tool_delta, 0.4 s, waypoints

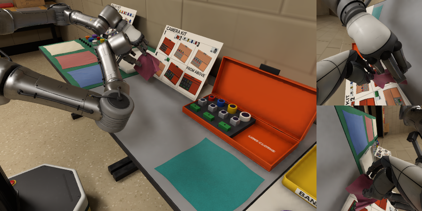R -115 435 1031, 56 71 44, -61 0 79, 44, tips 14 21 134, 26 81 135, 7 81 135, -11 43 71. L -69 386 1065, 51 77 39, -61 0 79, 0, tips 18 -48 133, 28 -58 137, 5 -39 127, -11 -47 60. Base. Camera 585, 0 56 83, 100 0 0

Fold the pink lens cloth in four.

R500501500500500500505t500497500i500503500m500504500r500500500 L500500500500500500501t504465480i490526488m500503498r500500500
